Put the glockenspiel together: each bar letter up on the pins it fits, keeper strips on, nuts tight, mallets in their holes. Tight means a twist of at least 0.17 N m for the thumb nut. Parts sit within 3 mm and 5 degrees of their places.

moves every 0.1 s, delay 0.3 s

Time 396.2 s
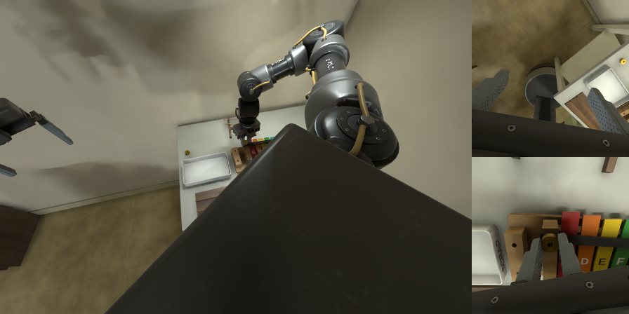C557 R511653369500600500593500538023e562551376 L381580303500600500566500575110e386507242 E451557

R499501500500552500500e497500500
R499501500500552499500
R499501500500553500500
R498501500500552500500
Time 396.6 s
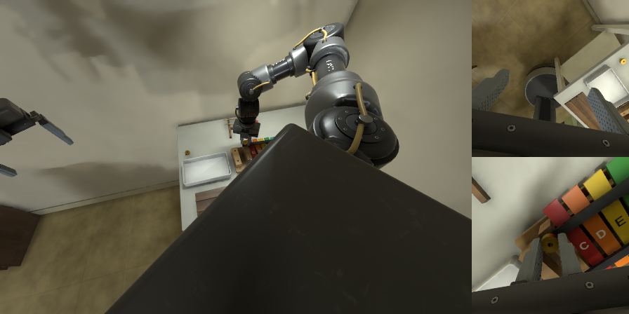C557 R511653369500600500594500467023e563552376 L381580303500600500566500575110e386507242 E451557

R498501500500552500500
R499501500501552500500e498501500
R499501500501552500500e499501500
R499501500500551500500e499501500
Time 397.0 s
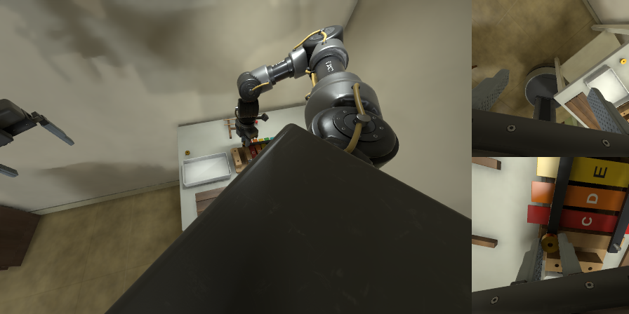C557 R511653369501600500548499412023e563554376 L381581303500600500566500575110e386507242 E451557

R499501500500551500500e501502500
R499501500500552500500e501502500
R499501500500552500500e501502500
R500501500500552500500e501501500
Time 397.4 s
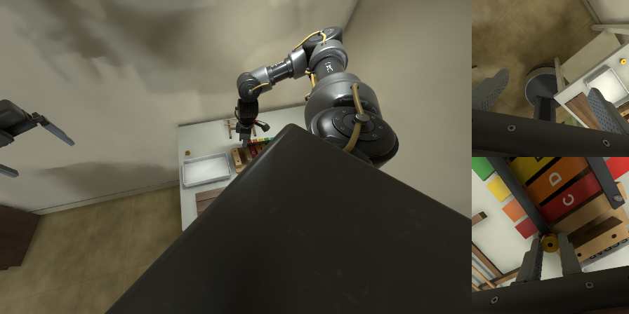C557 R511653369501600500476500403023e563554376 L381581303500600500566500575110e386507242 E451557

R500501500501548500500
R500501500501531500500
hold
R499501500500502500500
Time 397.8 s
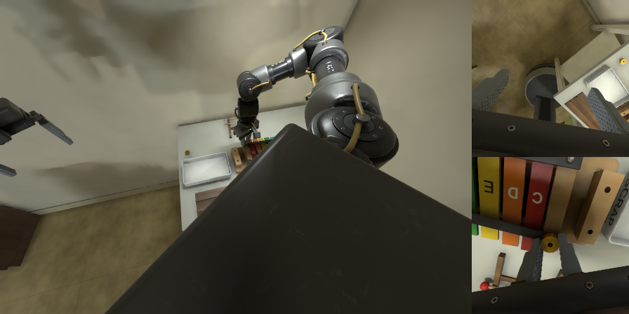C557 R511652369501600500417500444023e563554376 L381580303500600500566500575110e386507242 E451557

hold
hold
R499502500500500500514
R499502500500500500508
hold
